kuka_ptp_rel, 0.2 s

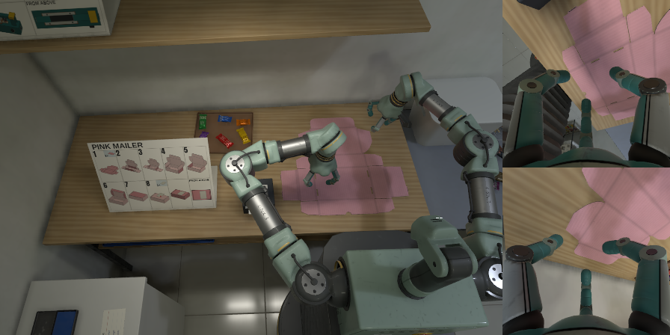R joints 96 17 -95 49 -106 93 92, 687 -131 137, 13 19 -97, -3 98 19, 62, tips 0 -47 147, 30 17 137, -30 17 137. L joints 96 34 -83 115 -122 120 45, 432 130 166, 0 0 -100, 100 7 0, 64, tips 0 48 147, 31 -18 147, -31 -18 147. Torso joints 326. Base. Camera -113 335 1192, 50 2 -86, -2 -100 -4

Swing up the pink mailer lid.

R: PTP_REL {A1 -0.01, A2 -0.03, A3 -0.01, A4 -0.06, A5 0.00, A6 0.01, A7 -0.03}
R: GRIP(48.4)
R: SET_thumb({thumb_x 0.0, thumb_y 8.8, thumb_z -10.0})
R: SET_index({index_x 0.9, index_y -0.1, index_z 0.5})
R: SET_middle({middle_x -0.9, middle_y -0.1, middle_z 0.5})
L: PTP_REL {A1 -2.67, A2 -2.51, A3 2.97, A4 -1.18, A5 -2.80, A6 -0.14, A7 13.86}
L: GRIP(42.2)
L: SET_thumb({thumb_x 0.0, thumb_y -9.6, thumb_z 0.0})
L: SET_index({index_x -6.6, index_y 3.8, index_z 0.1})
L: SET_middle({middle_x 6.6, middle_y 3.6, middle_z 0.1})
